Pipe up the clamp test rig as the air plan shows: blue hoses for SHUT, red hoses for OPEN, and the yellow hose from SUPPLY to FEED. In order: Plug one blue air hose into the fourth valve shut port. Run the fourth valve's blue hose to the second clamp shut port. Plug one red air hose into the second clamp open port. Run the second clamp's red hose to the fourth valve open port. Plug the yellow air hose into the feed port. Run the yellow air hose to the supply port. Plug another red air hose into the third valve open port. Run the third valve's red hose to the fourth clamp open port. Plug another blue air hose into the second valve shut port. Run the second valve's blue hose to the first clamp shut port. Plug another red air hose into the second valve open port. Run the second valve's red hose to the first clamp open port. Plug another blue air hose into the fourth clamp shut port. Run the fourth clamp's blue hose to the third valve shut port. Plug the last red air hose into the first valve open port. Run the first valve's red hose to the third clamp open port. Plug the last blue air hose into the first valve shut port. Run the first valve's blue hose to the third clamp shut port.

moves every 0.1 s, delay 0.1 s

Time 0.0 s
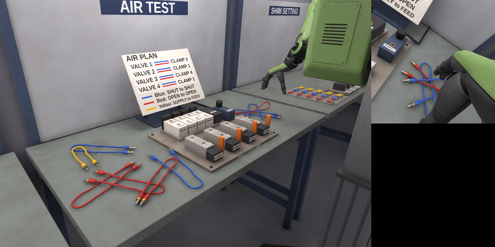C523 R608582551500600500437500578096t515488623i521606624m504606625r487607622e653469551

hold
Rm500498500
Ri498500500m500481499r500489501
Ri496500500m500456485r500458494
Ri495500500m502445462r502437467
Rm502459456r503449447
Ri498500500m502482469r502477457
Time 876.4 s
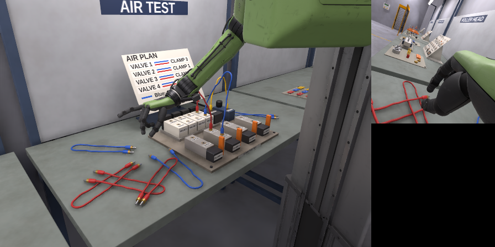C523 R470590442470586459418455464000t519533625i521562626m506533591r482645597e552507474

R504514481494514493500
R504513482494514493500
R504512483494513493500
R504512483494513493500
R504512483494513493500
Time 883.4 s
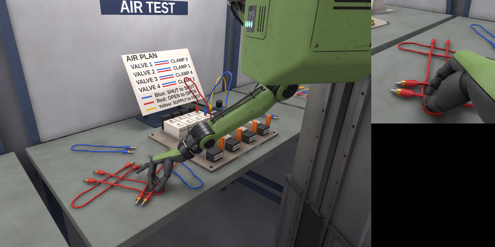C523 R478623413474583452410497544000t520538625i521556625m506533591r482645597e574547442

R501497494
R501499494
R501500495
R500500496
R501500497
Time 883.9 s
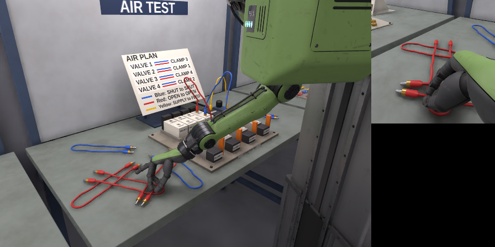C523 R479622410474583452410497544000t520538625i521556625m506533591r482645597e575547440

R501500497
hold
hold
hold
Rt500495500i500506500
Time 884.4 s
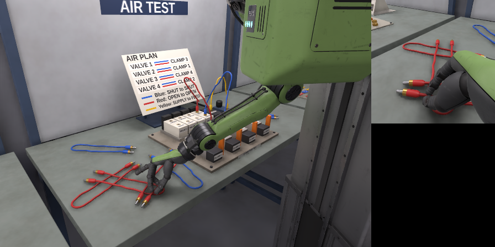C523 R479622409474583452410497544000t520538625i521556625m506533591r482645597e576548439

hold
hold
hold
Ri500501500
hold
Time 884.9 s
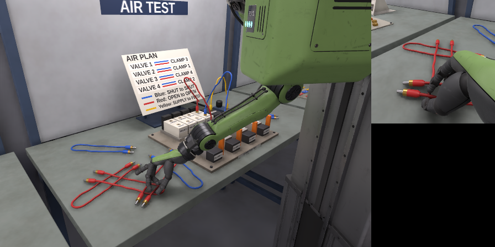C523 R479622409474583452410497544000t519534625i521562625m506533591r482645597e576548439

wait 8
R499500499
R498500497
R497500495
R497501495
R498503496500501500500
R499504498
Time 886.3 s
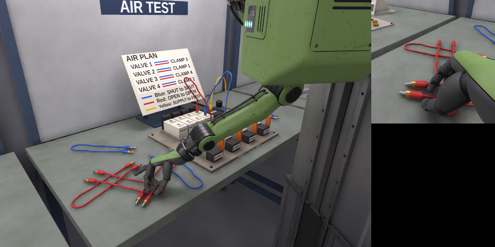C523 R478622408473583452410496544000t519534625i521562625m506533591r482645597e575549437

R500504499
R500503500
R500502500
hold
Rt499500500
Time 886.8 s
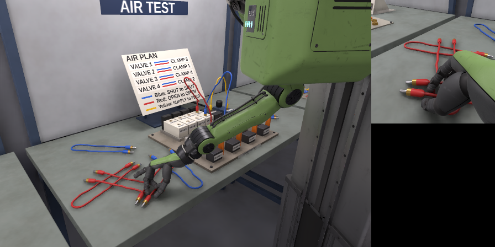C523 R478624407473583452411497545000t520534625i521562625m506533591r482645597e575550435

Rt498502499
Rt499500500i500492500
Rt500513498
Rt501513498
hold
Rt502509497
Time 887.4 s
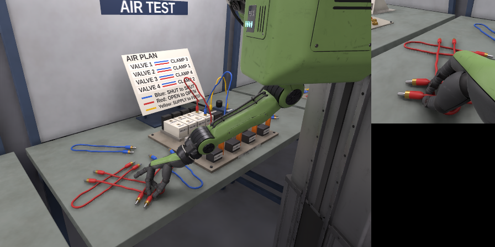C523 R478624407473583452411497545000t520539624i521557626m506533591r482645597e575550435

hold
Rt503508497
hold
Rt504507497
hold
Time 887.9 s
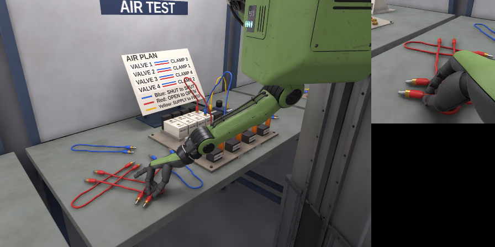C523 R478624407473583452411497545000t521540624i521558626m506533591r482645597e575550435

Rt502508497
Rt498508498
Rt497508498
hold
hold
